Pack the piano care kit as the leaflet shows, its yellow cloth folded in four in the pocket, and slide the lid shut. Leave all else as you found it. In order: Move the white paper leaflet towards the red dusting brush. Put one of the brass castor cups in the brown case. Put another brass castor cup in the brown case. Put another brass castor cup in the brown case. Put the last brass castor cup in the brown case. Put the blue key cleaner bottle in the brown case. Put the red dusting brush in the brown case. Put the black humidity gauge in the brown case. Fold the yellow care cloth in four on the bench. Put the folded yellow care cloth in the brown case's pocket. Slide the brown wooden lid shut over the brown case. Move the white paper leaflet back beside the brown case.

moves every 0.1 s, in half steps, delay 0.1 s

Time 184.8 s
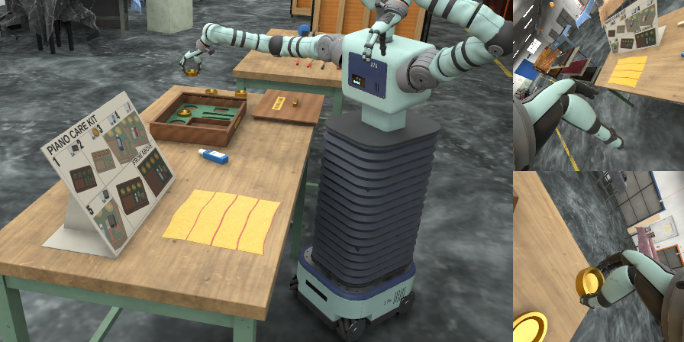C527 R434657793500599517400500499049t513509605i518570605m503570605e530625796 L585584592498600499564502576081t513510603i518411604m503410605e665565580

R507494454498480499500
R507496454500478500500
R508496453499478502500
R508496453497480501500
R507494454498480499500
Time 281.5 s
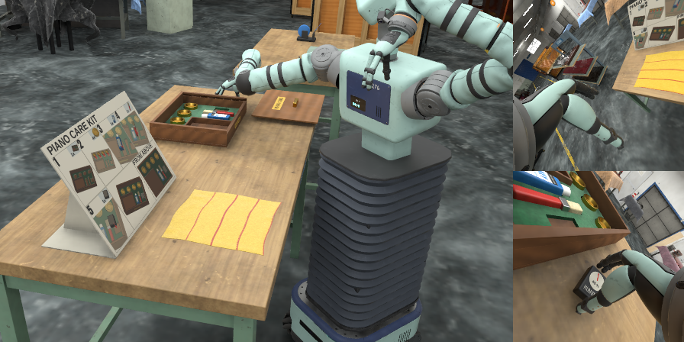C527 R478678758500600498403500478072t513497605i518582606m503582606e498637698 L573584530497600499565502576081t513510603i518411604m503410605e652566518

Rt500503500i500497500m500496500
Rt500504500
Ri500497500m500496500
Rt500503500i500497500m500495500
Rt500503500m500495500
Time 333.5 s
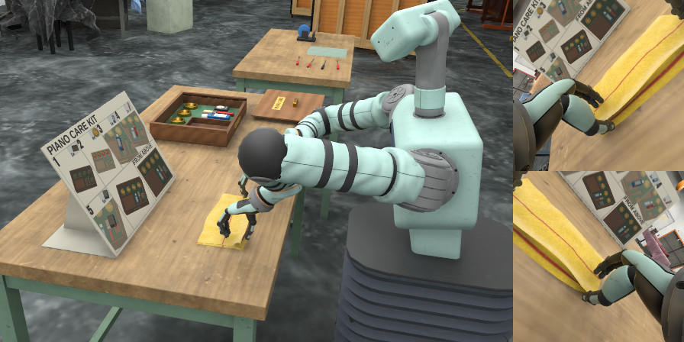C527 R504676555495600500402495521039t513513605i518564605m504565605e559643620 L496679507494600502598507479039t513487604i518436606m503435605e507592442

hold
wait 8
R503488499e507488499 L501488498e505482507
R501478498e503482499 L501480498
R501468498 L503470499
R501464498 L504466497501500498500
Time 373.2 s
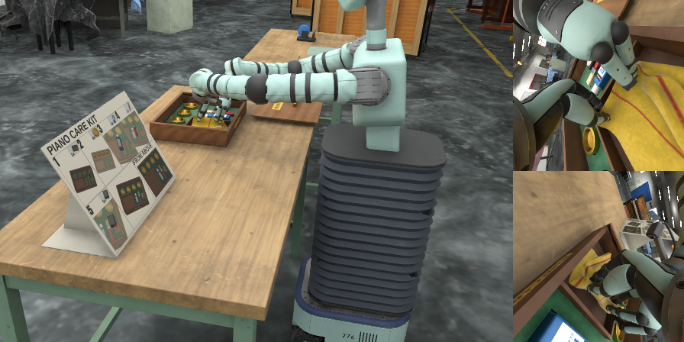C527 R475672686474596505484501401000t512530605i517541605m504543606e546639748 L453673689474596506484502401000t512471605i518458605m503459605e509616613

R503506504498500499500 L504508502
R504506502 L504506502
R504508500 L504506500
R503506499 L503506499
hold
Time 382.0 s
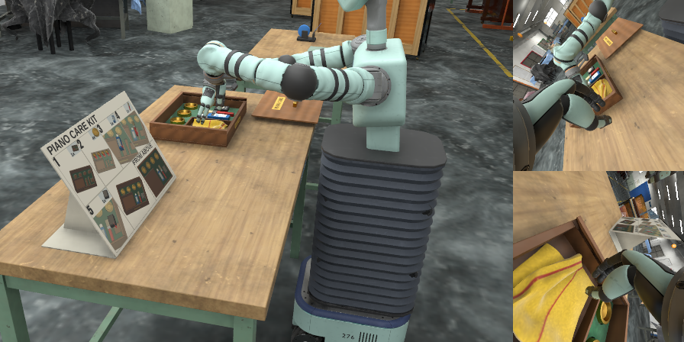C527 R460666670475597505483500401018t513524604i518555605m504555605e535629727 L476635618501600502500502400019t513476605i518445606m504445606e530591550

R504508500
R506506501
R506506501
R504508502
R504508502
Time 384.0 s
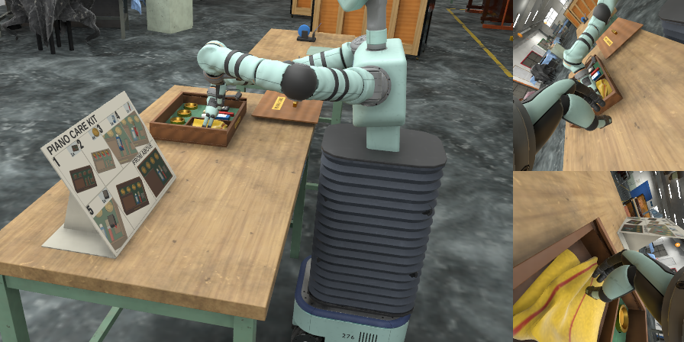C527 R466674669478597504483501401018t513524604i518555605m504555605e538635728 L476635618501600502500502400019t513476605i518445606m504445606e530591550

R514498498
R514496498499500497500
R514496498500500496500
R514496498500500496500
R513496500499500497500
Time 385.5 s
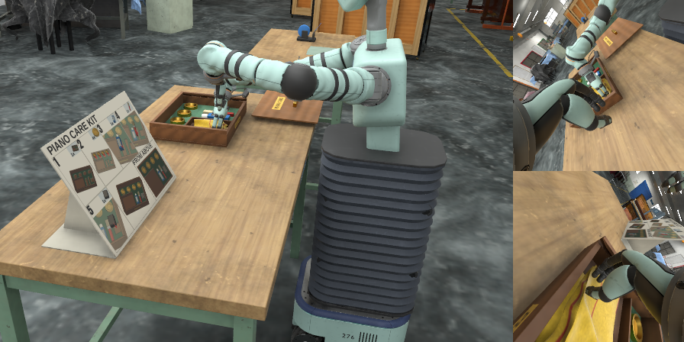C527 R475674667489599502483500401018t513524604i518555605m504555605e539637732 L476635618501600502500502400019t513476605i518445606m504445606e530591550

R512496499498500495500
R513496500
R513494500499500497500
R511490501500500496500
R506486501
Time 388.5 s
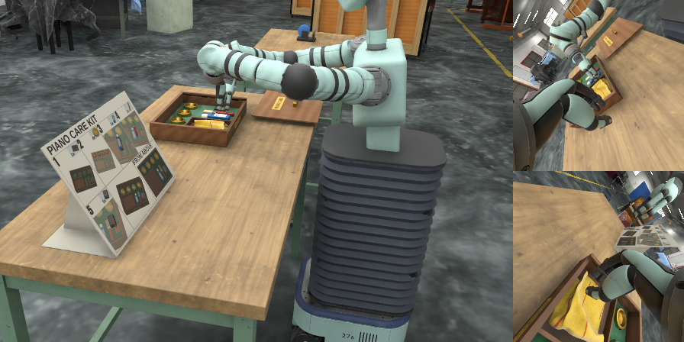C527 R482655674494600501484500401018t513524604i518555605m504555605e539628742 L476635618501600502500502400019t513476605i518445606m504445606e530591550

R486506506500502504500
R478512509503500508500
R470516510502500510500
R464518513502500510500
R460520513503500513500
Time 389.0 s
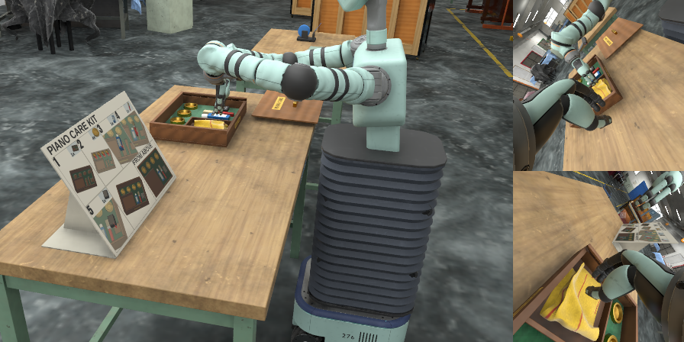C527 R475659676489599502483500401018t513524604i518555605m504555605e539630740 L476635618501600502500502400019t513476605i518445606m504445606e530591550

R456520516504500515500
R458518517503500513500
R461516514503502513500
R468516511503502513500
R478512509502500510500
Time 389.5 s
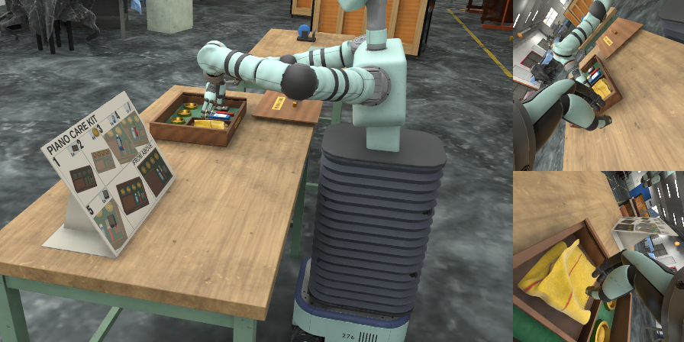C527 R463665679478598504483500401018t513524604i518555605m504555605e537630734 L476635618501600502500502400019t513476605i518445606m504445606e530591550

R485508508501500507500
R495504506
hold
hold
hold
hold
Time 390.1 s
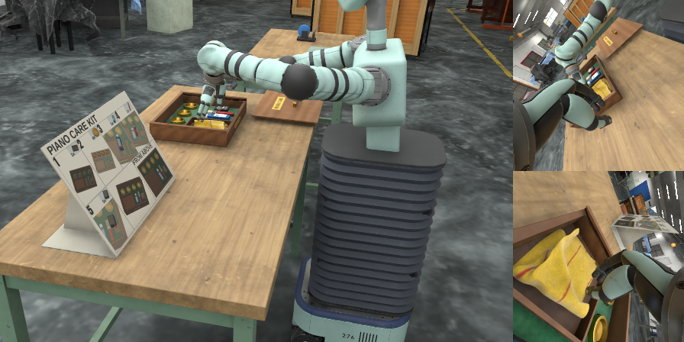C527 R459667680474597505483500401018t513524604i518555605m504555605e537631732 L476635618501600502500502400019t513476605i518445606m504445606e530591550

R501500503
R501502503
R503504504
R504508504501500503500
R503508504
R503508504
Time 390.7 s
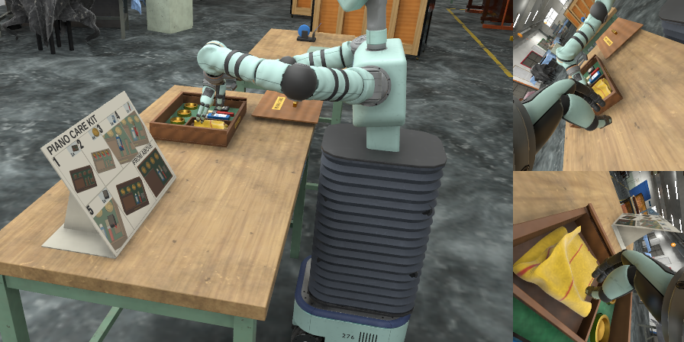C527 R459669681474596505483500402018t513524604i518555605m504555605e537632732 L476635618501600502500502400019t513476605i518445606m504445606e530591550

R503508504
R503508504
R503506504502498501500
R503506504
R503508504499500502500
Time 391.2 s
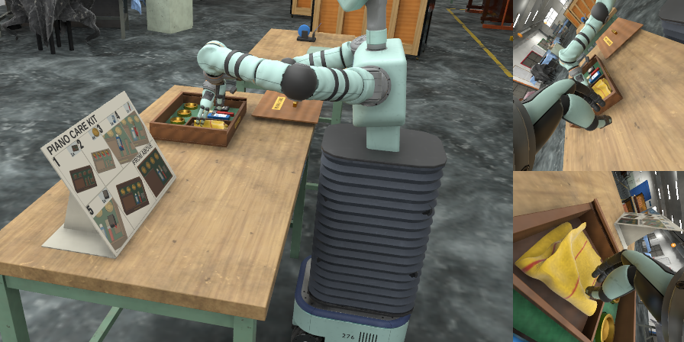C527 R459672682473596505483501401018t513524604i518555605m504555605e538633732 L476635618501600502500502400019t513476605i518445606m504445606e530591550

R502506505
R501504507
R498502508502500501500
R498500508
R497500510
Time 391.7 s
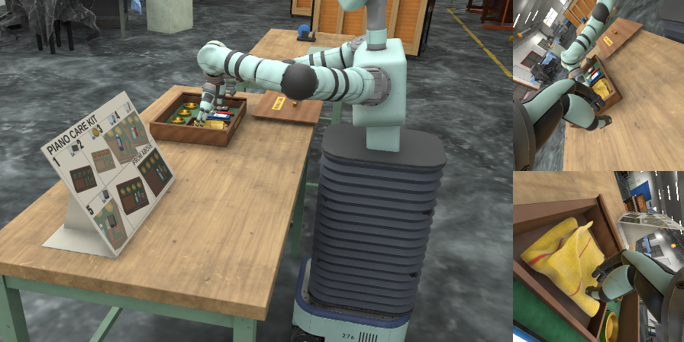C527 R458675683473596505483501401018t513524604i518555605m504555605e538634731 L476635618501600502500502400019t513476605i518445606m504445606e530591550

R499498511499500502500
R499496511
R498498513
R496498512501500503500
R497496510
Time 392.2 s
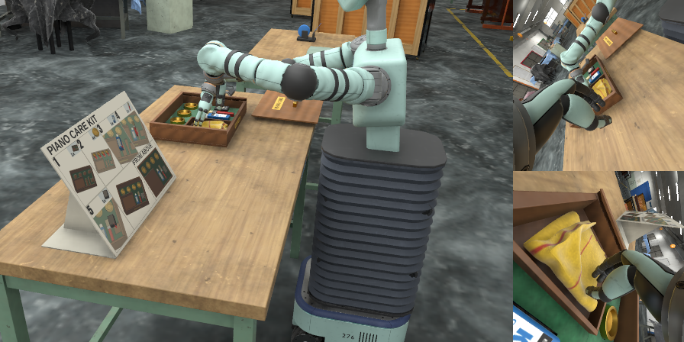C527 R456675685472596505484501401018t513524604i518555605m504555605e538634731 L476635618501600502500502400019t513476605i518445606m504445606e530591550

R498492508
R501490507
R502486505
R504484502
R504486500
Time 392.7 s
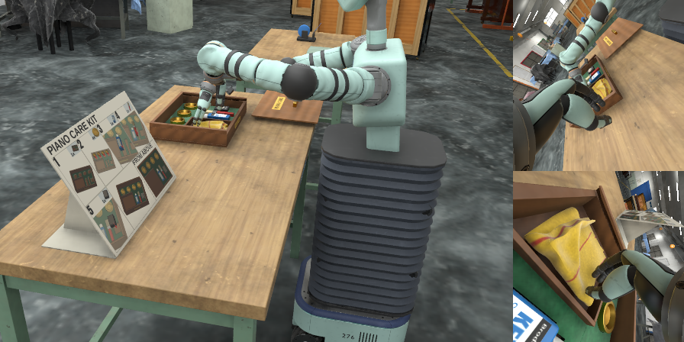C527 R455674687471595506484501401018t513524604i518555605m504555605e537632731 L476635618501600502500502400019t513476605i518445606m504445606e530591550

R504486502
R504484502
R504484500
R504484500
R504486502
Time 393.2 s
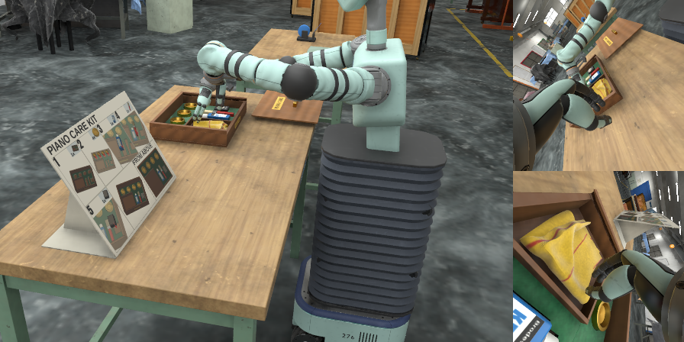C527 R455671687471595506483501401018t513524604i518555605m504555605e537631732 L476635618501600502500502400019t513476605i518445606m504445606e530591550

R504488502
R504492502
hold
R504496502
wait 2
R509488505
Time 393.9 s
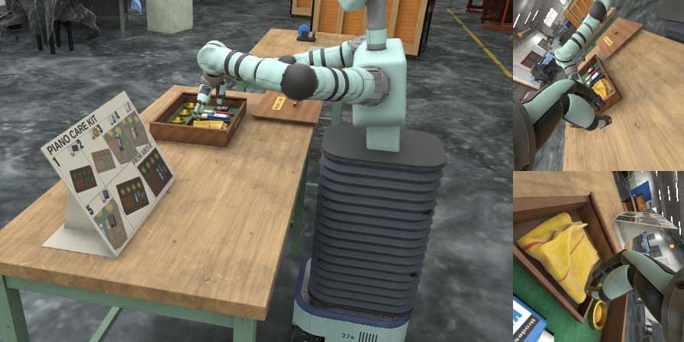C527 R455669687471596506483501401018t513524604i518555605m504555605e537630732 L476635618501600502500502400019t513476605i518445606m504445606e530591550

R517478506498500499500
R522472509498502495500
R526468511497506492500
R529470514495508488500
R529474517494510486500
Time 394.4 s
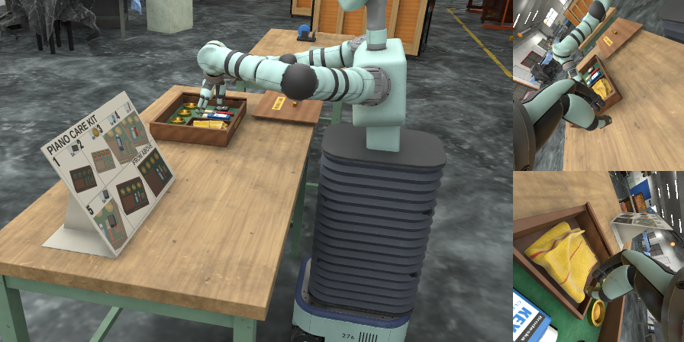C527 R459664689474596505481500402018t513524604i518555605m504555605e538630737 L476635618501600502500502400019t513476605i518445606m504445606e530591550

R529478517492514485500
R529482517493514483500
R529484517493514483500e508490524
R529484517493514483500
R531484518493514483500
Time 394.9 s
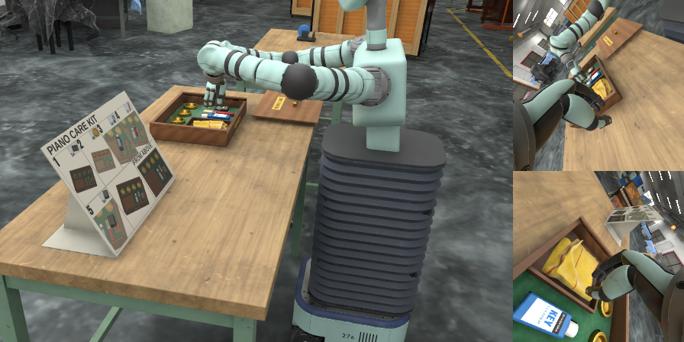C527 R467658693489599502469498405018t513524604i518555605m504555605e540629745 L476635618501600502500502400019t513476605i518445606m504445606e530591550

R531484518493514483500
R531482518495514484500
R529482517495514484500
R526484515495512484500
R525484513494512486500
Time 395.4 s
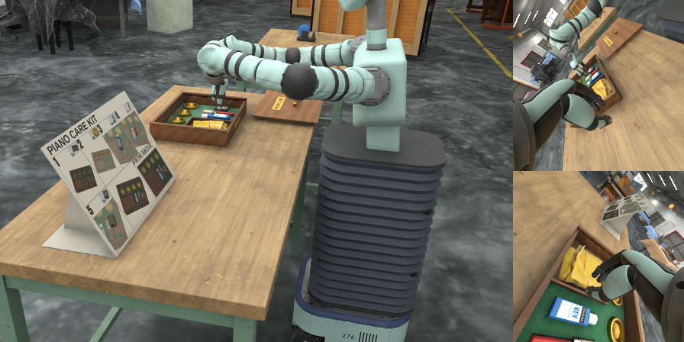C527 R475654697504600497456499410018t513524604i518555605m504555605e544627753 L476635618501600502500502400019t513476605i518445606m504445606e530591550

R520488510495510488500
R515492510497506492500
hold
hold
hold
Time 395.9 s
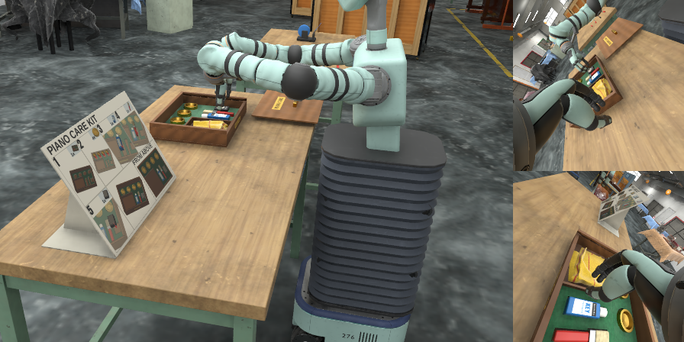C527 R479652699513599493449500414018t513524604i518555605m504555605e546626757 L477635618501600502500502400019t513476605i518445606m504445606e530591550

B497502500
B487509501
B474517503
B463524504
B458527504
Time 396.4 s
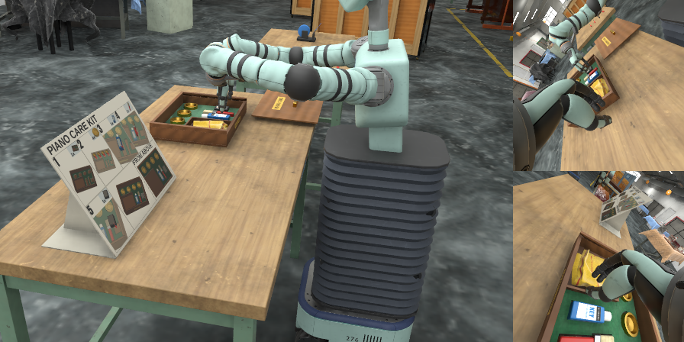C527 R482653695514599492450500414018t513524604i518555605m504555605e550626752 L480635614502600501501501400019t513476605i518445606m504445606e536591544

R508492493500500500500 B459527503
B465524503
B475517503
B489507501
hold
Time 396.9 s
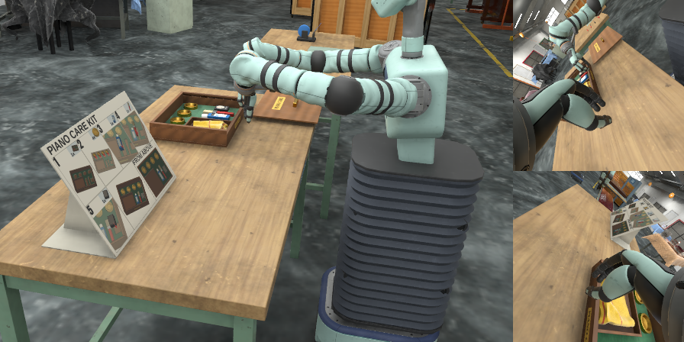C527 R501651674513599493451500413018t513524604i518555605m504555605e565626733 L500634593501600503502503400019t513476605i518445606m504445606e553591527

hold
hold
hold
hold
hold
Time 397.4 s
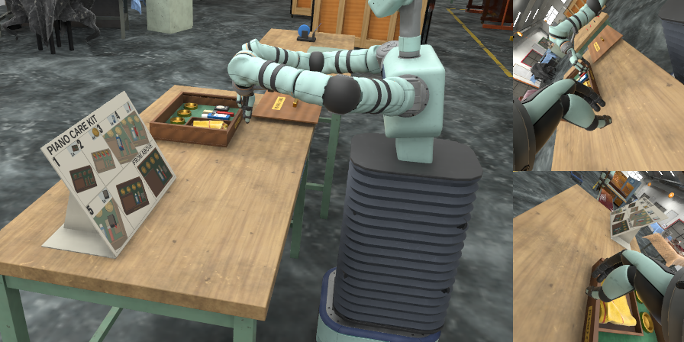C527 R500652675514599492451500413018t513524604i518555605m504555605e566626734 L499635594501600502502502400019t513476605i518445606m504445606e554591527

hold
hold
hold
R510498512500506500500t500497500i500502500m500503500
R517498524502512501500t500491500i500508500m500508500
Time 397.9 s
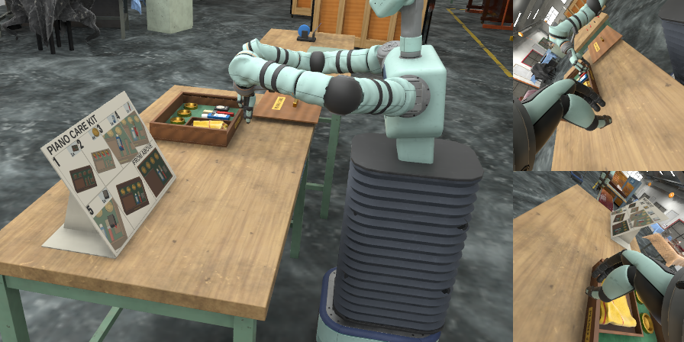C527 R500652675514599492451500413018t513524604i518555605m504555605e566626733 L499635594501600502502502400019t513476605i518445606m504445606e554591527

R526496538503516504500t500489500i500510500m500510500
R531496549503520504500
R533498559504526502500
R533502564504530502500
R535504565504530502500
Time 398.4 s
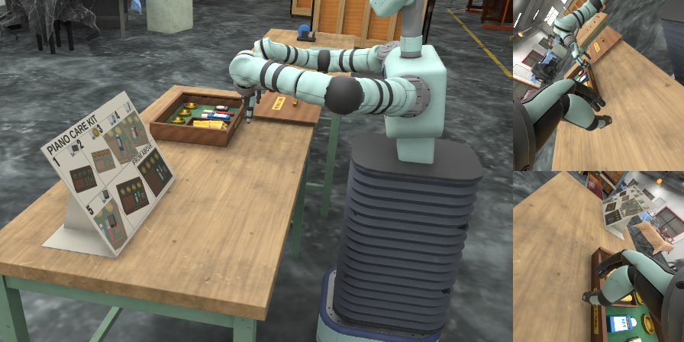C527 R506652686510599493436501423039t513514604i518565605m503565605e575626745 L499635594501600502502502400019t513476605i518445606m504445606e554591527

R535502563504528502500
R535500563504528502500
R537500564504530502500
R537502564504530502500
R535502563505528503500
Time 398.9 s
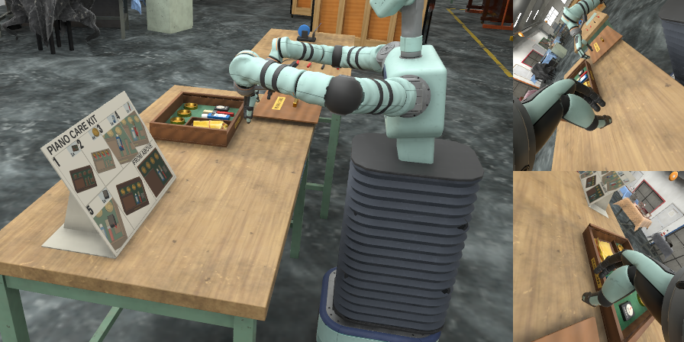C527 R515653705505600494415501447040t513513604i518565605m503566605e595623761 L499635594501600502502502400019t513476605i518445606m504445606e554591527

R533502564505528503500
R533500564504530502500
R535500563504530502500
R538502562504530502500
R544506563504528500500
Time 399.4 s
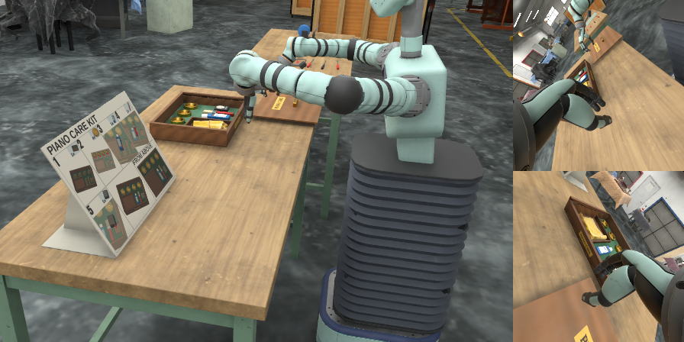C527 R523654721501600497405500470040t513513604i518565605m503566605e609618767 L499635594501600502502502400019t513476605i518445606m504445606e554591527

R549512563503526499500
R552516562500526500500
R553516563500526500500
R555516564500526500500
R556516562500526500500
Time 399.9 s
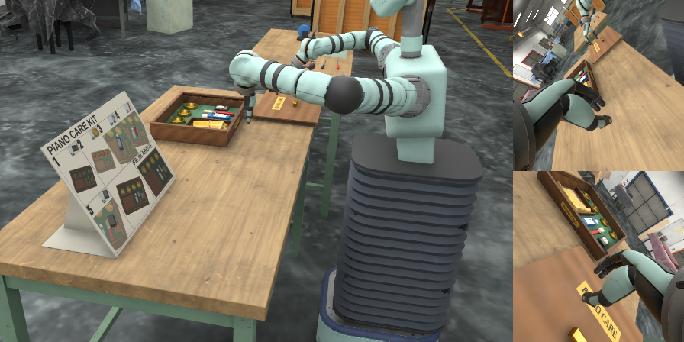C527 R535658739500600498400499496040t513513604i518565605m503566605e627606770 L499635594501600502502502400019t513476605i518445606m504445606e554591527

R554514557501524498500
R547512549501520498500
R536510539500516500500
R526506529500512500500
R515502514
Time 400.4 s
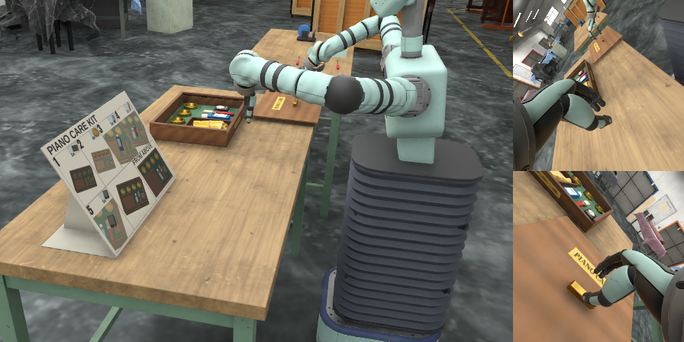C527 R547663754499600498401499517040t513513604i518565605m503566605e637588767 L499635594501600502502502400019t513476605i518445606m504445606e554591527

hold
hold
R503496499
hold
R503502499502502501500
R503506499
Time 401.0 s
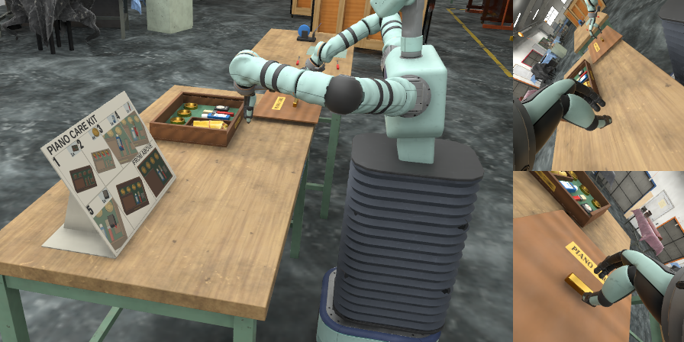C527 R549664756499600498402500519040t513513604i518565605m503566605e637585766 L499635594501600502502502400019t513476605i518445606m504445606e554591527

R503508499
R500508500
R500508500
R503508499501500498500
R504508497
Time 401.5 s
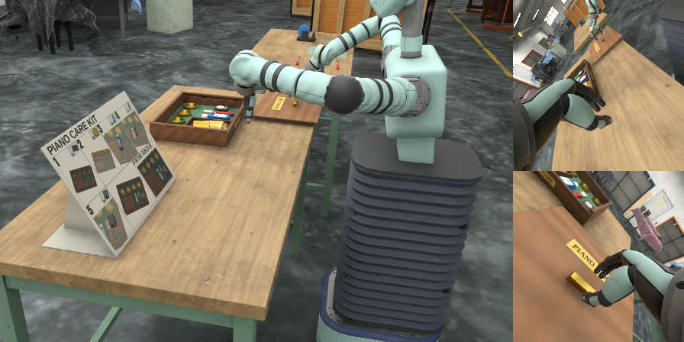C527 R548667756499600499402499520040t513513604i518565605m503566605e637589767 L499635594501600502502502400019t513476605i518445606m504445606e554591527

R501508498
R503508499
R503508499
R501508498
R501508498
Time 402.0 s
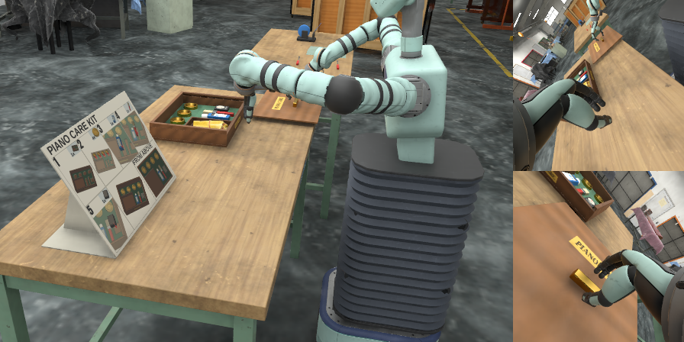C527 R548670756500600499402500520040t513513604i518565605m503566605e637592768 L499635594501600502502502400019t513476605i518445606m504445606e554591527

R503508499
R504508500
R503506499
R502506501
R502506501
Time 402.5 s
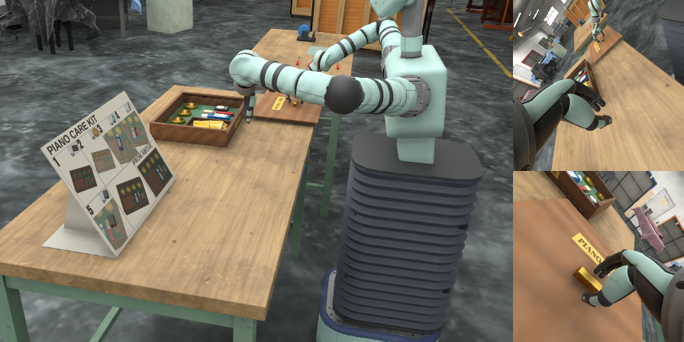C527 R548673756500600499402500520040t513513604i518565605m503566605e636595769 L499635594501600502502502400019t513476605i518445606m504445606e554591527

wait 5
R501496498
hold
hold
Rt500502500i500499500m500499500
Rt500505500i500495500m500495500
Rt500505500
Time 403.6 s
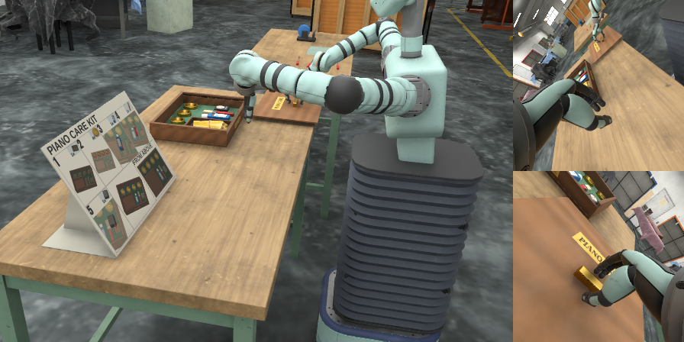C527 R548674756500600499402500520038t513514604i518565605m503565605e636596769 L499635594501600502502502400019t513476605i518445606m504445606e554591527

Rt500505500i500495500m500495500
Rt500504500i500495500m500495500
Rt500504500i500496500m500496500
Rt500504500i500495500m500495500
Rt500504500i500495500m500495500
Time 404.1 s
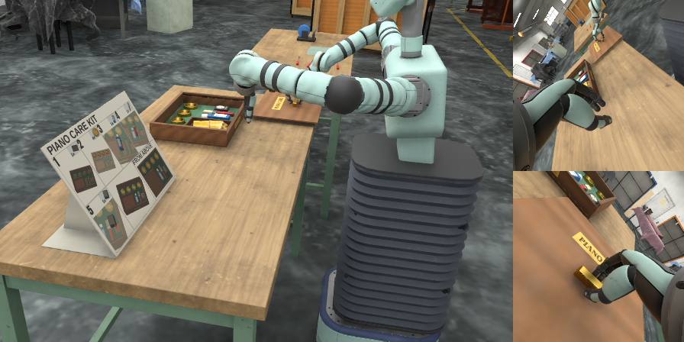C527 R548674756500600499402500520024t513520604i518557605m504557605e636596769 L499635594501600502502502400019t513476605i518445606m504445606e554591527

Rt500504500i500495500m500495500
Rt500504500i500495500m500495500
Rt500504500i500495500m500495500
Rt500502500i500495500m500495500
R504498497t501512496i500493497m500497498
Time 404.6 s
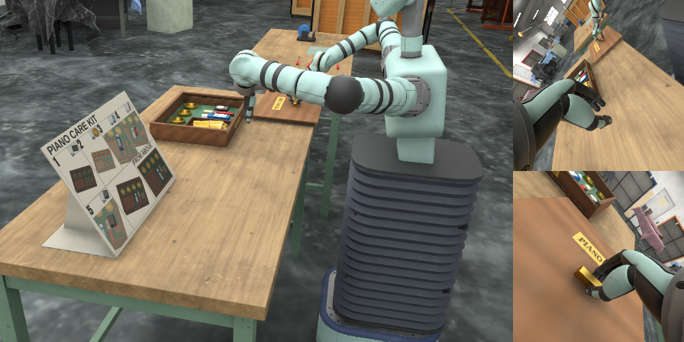C527 R548674756500600499402500520013t513525605i518551606m504551606e636596769 L499635594501600502502502400019t513476605i518445606m504445606e554591527

Rt503527488i499484492m500492495
R503498499t505538478i498476486m501488493
Rm501487493
Ri498475486m501486493
Rt505536479
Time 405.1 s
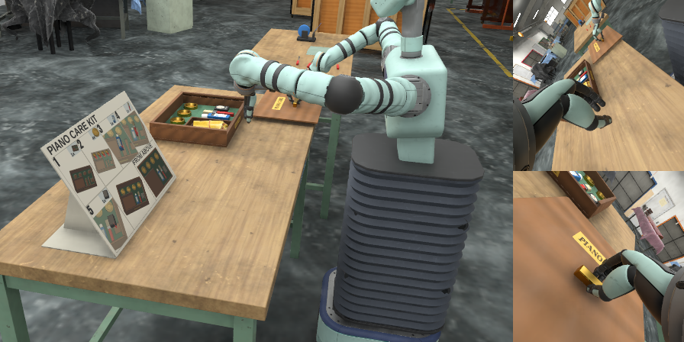C527 R548674756500600499402500520009t513528604i518549605m505550605e636596769 L499635594501600502502502400019t513476605i518445606m504445606e554591527

hold
hold
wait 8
R503494499
R504490497t506537478m497486493
R504482497
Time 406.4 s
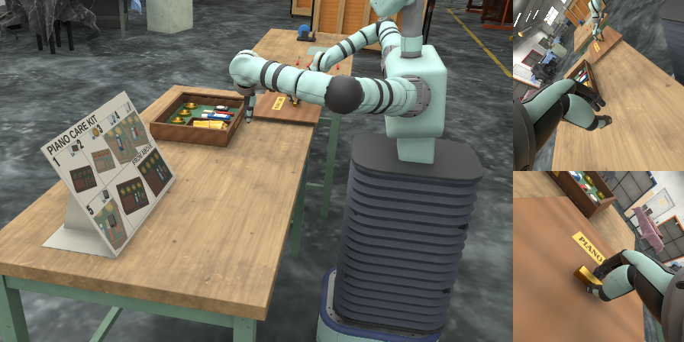C527 R548674756500600499402500520009t513527604i518549605m507550605e636596769 L499635594501600502502502400019t513476605i518445606m504445606e554591527

R503478499
R503476499501500503500
R504472497m502488494
R504472497501500503500
R502474496
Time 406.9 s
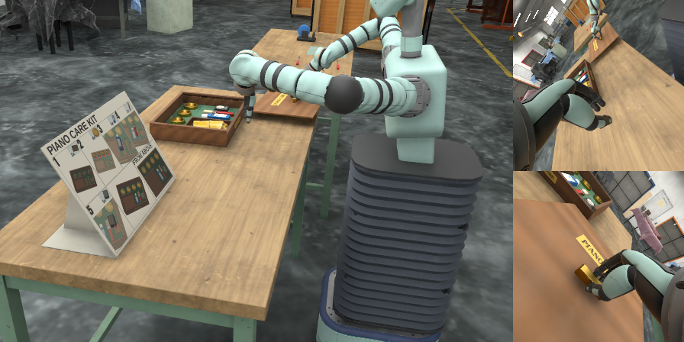C527 R548668756499600499402499520009t515528604i518550605m502549604e637591768 L499635594501600502502502400019t513476605i518445606m504445606e554591527

R504476497
R504478497501500503500
R503482499t503536479i498474486
R503486499
hold
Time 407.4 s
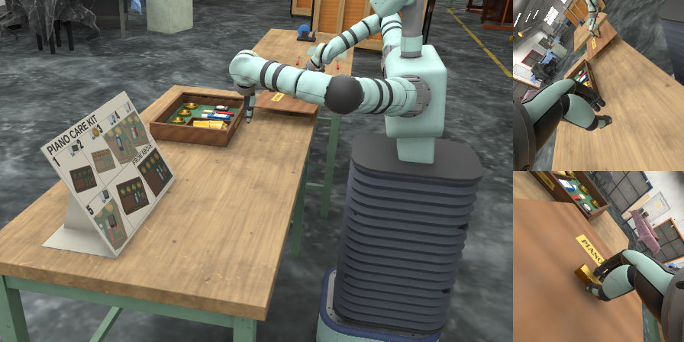C527 R548664756497600500402497520009t515528604i518550605m502549605e637586766 L499635594501600502502502400019t513476605i518445606m504445606e554591527

hold
hold
hold
hold
R502494492
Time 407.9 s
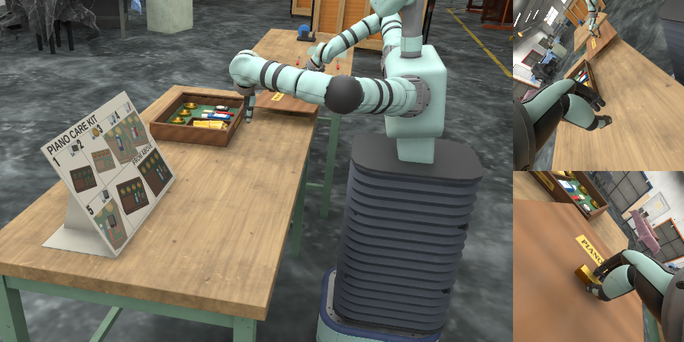C527 R548664756497600500402498520009t514528604i518550605m502549605e637585766 L499635594501600502502502400019t513476605i518445606m504445606e554591527

R499494484
R497494474501498503500
R495494466501496503500
R493494461501496503500
R491496460501496503500t502536479i498473485m502487493
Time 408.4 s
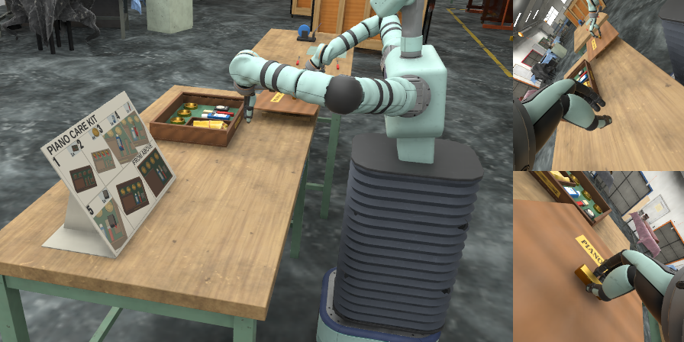C527 R547664750497600500402497518009t514528604i518550605m502549605e637588767 L499635594501600502502502400019t513476605i518445606m504445606e554591527

R491496460499496502500
R491494460499496502500
R492494458501494503500
R492494458
R492492458501496503500
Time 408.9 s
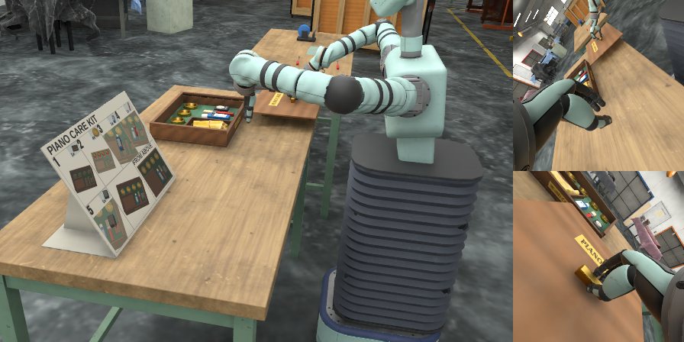C527 R544664739495600500401495514009t513528604i518550605m501549605e634598770 L499635594501600502502502400019t513476605i518445606m504445606e554591527

R494494459501496503500
R494496459
R492496458499498502500
R490496457
R492496458500498500500
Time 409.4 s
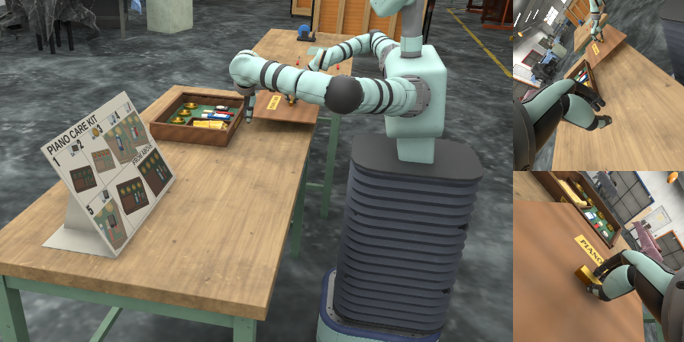C527 R542663727494600500401494512009t513528604i518550605m501549605e628610771 L499635594501600502502502400019t513476605i518445606m504445606e554591527

R492494458
R490496457499498502500t502536480m503486493
R490494457
R489494459
R489494459502498501500
